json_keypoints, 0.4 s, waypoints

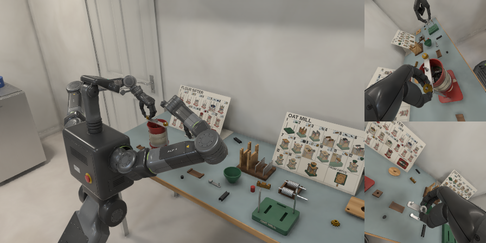R 394 -199 282, 0 0 -100, 100 -4 0, 15, tips 15 33 124, 24 63 125, 5 62 125, -10 43 56, -22 42 51. L 447 197 245, 0 -1 -100, -31 95 -2, 19, tips 16 -29 124, 24 -63 125, 6 -63 125, -10 -42 56, -22 -41 51. Base. Camera -492 -1056 991, 62 64 -46, 70 -71 -6
{"right": {"points": [394.2, -198.4, 402.5, 377.2, -198.3, 282.4, 411.7, -199.7, 282.5], "thumb": [14.9, 32.7, 123.7], "index": [23.9, 62.7, 125.2], "middle": [5.4, 61.8, 124.8], "ring": [-9.8, 43.1, 55.6], "little": [-21.9, 41.6, 50.7]}, "left": {"points": [446.2, 198.7, 364.8, 440.4, 215.6, 244.6, 452.6, 178.3, 245.2], "thumb": [16.3, -29.1, 123.9], "index": [23.8, -63.4, 125.4], "middle": [6.2, -63.2, 125.2], "ring": [-10.1, -42.2, 56.3], "little": [-21.5, -41.5, 51.2]}, "base": [0.0, 0.0, 0.000]}

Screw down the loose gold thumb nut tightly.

{"right": {"points": [394.9, -198.2, 402.1, 384.9, -198.4, 282.1, 405.1, -199.2, 282.2], "thumb": [15.6, 43.8, 120.1], "index": [22.7, 56.0, 123.3], "middle": [6.3, 56.0, 122.6], "ring": [-9.9, 43.4, 55.4], "little": [-21.6, 41.6, 50.7]}, "left": {"points": [448.1, 199.8, 364.8, 446.8, 209.5, 244.6, 446.1, 184.9, 245.1], "thumb": [15.7, -39.7, 121.0], "index": [22.7, -57.2, 124.0], "middle": [6.1, -58.4, 123.3], "ring": [-10.2, -42.4, 56.0], "little": [-21.1, -41.5, 51.2]}, "base": [0.0, 0.1, 0.000]}
